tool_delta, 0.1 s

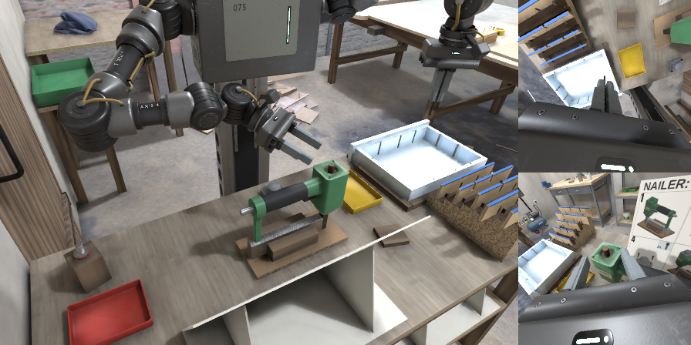R 122 451 659, 85 36 -39, -42 0 -91, 56. L 413 359 757, 0 100 0, -99 0 12, 3. Base. Camera 687, 0 61 79, 100 -1 0

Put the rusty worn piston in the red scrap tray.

R501502505501502499500 L499499500500500500497 B500500500
